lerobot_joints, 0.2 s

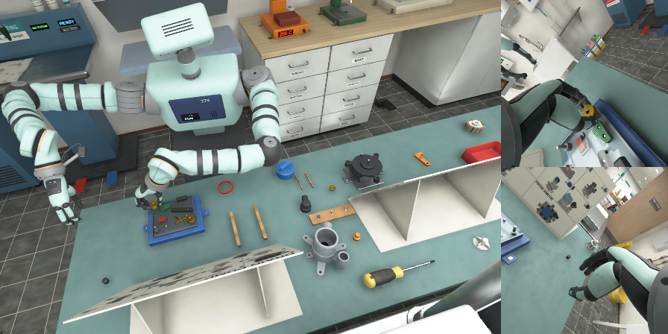R joints 119 100 -94 116 -109 67 -162, 529 -318 154, 0 0 -100, 99 17 0, 35, tips 12 16 105, 18 63 105, 3 63 106. L joints 94 21 -60 89 103 -77 20, 458 -156 57, 0 1 -100, -7 100 1, 18, tips 13 -23 104, 17 -54 105, 4 -52 105. Torso joints 156. Base. Camera 973 164 738, -67 0 -74, 9 99 -8
{"right_j1.pos": 118.5, "right_j2.pos": 99.9, "right_j3.pos": -94.1, "right_j4.pos": 116.4, "right_j5.pos": -109.4, "right_j6.pos": 66.8, "right_j7.pos": -162.3, "right_grip.pos": 44, "right_thumb_x.pos": 12.4, "right_thumb_y.pos": 15.5, "right_thumb_z.pos": 104.7, "right_index_x.pos": 17.9, "right_index_y.pos": 63.1, "right_index_z.pos": 105.2, "right_middle_x.pos": 3.3, "right_middle_y.pos": 63.4, "right_middle_z.pos": 105.6, "left_j1.pos": 93.9, "left_j2.pos": 20.9, "left_j3.pos": -60.4, "left_j4.pos": 89.0, "left_j5.pos": 102.8, "left_j6.pos": -76.7, "left_j7.pos": 19.8, "left_grip.pos": 22, "left_thumb_x.pos": 13.0, "left_thumb_y.pos": -22.7, "left_thumb_z.pos": 104.3, "left_index_x.pos": 17.1, "left_index_y.pos": -53.7, "left_index_z.pos": 105.0, "left_middle_x.pos": 3.6, "left_middle_y.pos": -52.4, "left_middle_z.pos": 104.6, "t1.pos": 155.9, "forward.pos": 0.0, "left.pos": 0.0, "turn_left.pos": 0.0}

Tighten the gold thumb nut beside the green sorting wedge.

{"right_j1.pos": 118.6, "right_j2.pos": 100.0, "right_j3.pos": -94.1, "right_j4.pos": 116.4, "right_j5.pos": -109.3, "right_j6.pos": 66.9, "right_j7.pos": -162.4, "right_grip.pos": 43, "right_thumb_x.pos": 12.5, "right_thumb_y.pos": 15.3, "right_thumb_z.pos": 104.7, "right_index_x.pos": 17.9, "right_index_y.pos": 63.2, "right_index_z.pos": 105.2, "right_middle_x.pos": 3.3, "right_middle_y.pos": 63.5, "right_middle_z.pos": 105.5, "left_j1.pos": 93.4, "left_j2.pos": 16.3, "left_j3.pos": -56.5, "left_j4.pos": 78.0, "left_j5.pos": 119.3, "left_j6.pos": -85.9, "left_j7.pos": -7.5, "left_grip.pos": 3, "left_thumb_x.pos": 14.1, "left_thumb_y.pos": -38.2, "left_thumb_z.pos": 99.4, "left_index_x.pos": 17.7, "left_index_y.pos": -43.1, "left_index_z.pos": 101.3, "left_middle_x.pos": 4.1, "left_middle_y.pos": -49.2, "left_middle_z.pos": 102.8, "t1.pos": 155.6, "forward.pos": -0.1, "left.pos": 0.0, "turn_left.pos": 0.0}
